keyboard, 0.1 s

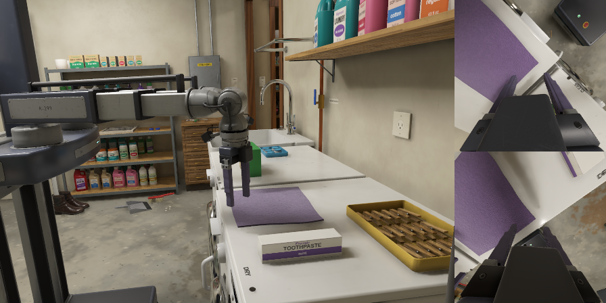R 15 286 753, 2 100 4, -61 4 -79, 58. L 21 285 1007, 4 100 -3, -80 5 60, 58. Camera 1216, -1 22 98, 100 5 0

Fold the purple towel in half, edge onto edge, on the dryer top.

R> d1 e1 L> a2 s3 e1
